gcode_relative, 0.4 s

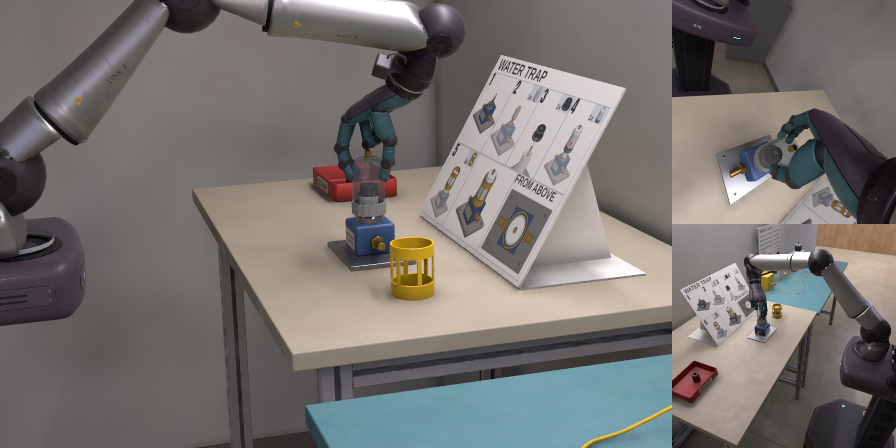R 581 1 132, -1 0 -100, -64 77 0, 41, tips 15 19 124, 24 74 125, 6 75 125, -10 42 56, -22 41 51. Base. Camera 137 -1566 494, 23 94 -26, 97 -25 -3

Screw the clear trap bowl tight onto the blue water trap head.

G91 G1 X0.3 Y0.0 Z-2.0 A0.0 B0.0 C0.0 S26.0
